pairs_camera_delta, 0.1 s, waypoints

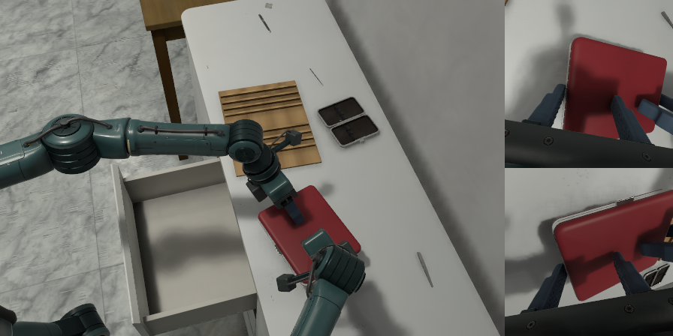R 138 171 932, 4 8 100, -56 -82 9, 64. L 76 81 991, 42 61 67, 40 53 -75, 64. Base. Camera 1747, 1 -53 -85

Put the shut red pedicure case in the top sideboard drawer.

R: position x=-10 y=-12 z=+3 rotation rx=+1.7 ry=-1.6 rz=-0.6 grip=-3 | L: position x=+4 y=+10 z=-11 rotation rx=-1.9 ry=+1.8 rz=+0.4 grip=-3 | base forward=+0 left=+0 turn_left=+0.1
